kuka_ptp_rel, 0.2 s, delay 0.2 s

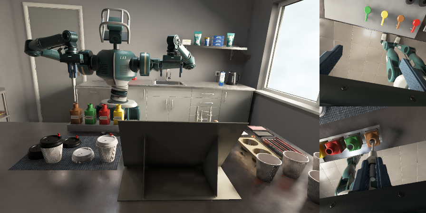R joints 112 51 -86 117 -68 102 69, 367 -189 325, 0 0 -100, 1 -100 0, 14. L joints 14 94 20 124 114 -115 40, 279 381 342, 0 0 -100, 0 -100 0, 110. Torso joints 507. Base. Camera 1460 233 467, -96 7 -27, 6 100 5

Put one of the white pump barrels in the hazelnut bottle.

R: PTP_REL {A1 -2.86, A2 0.87, A3 -1.42, A4 2.25, A5 -3.22, A6 -2.65, A7 0.44}
R: GRIP(0.0)
L: PTP_REL {A1 -0.02, A2 0.07, A3 0.00, A4 0.01, A5 0.04, A6 0.06, A7 0.01}
